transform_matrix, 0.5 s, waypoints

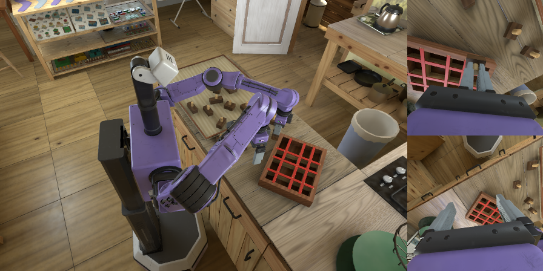R 393 -162 336, 0 0 -100, 0 100 0, 94. L 630 55 150, 0 0 -100, 57 82 0, 14. Base. Camera 98 -681 1067, 14 64 -75, 98 -22 0
right matrix: -1.000 0.000 0.000 0.393 0.000 1.000 0.002 -0.162 0.000 0.002 -1.000 0.336; gripper: 0.094
left matrix: -0.819 0.573 0.002 0.630 0.573 0.819 -0.002 0.055 -0.003 0.000 -1.000 0.150; gripper: 0.014
base: 0.000 0.000 0.000

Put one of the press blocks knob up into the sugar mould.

right matrix: -1.000 0.000 0.001 0.392 0.000 1.000 0.001 -0.161 -0.001 0.001 -1.000 0.336
left matrix: -0.819 0.574 0.002 0.630 0.574 0.819 -0.001 0.057 -0.002 0.001 -1.000 0.150; gripper: 0.009
base: 0.000 0.000 -0.125
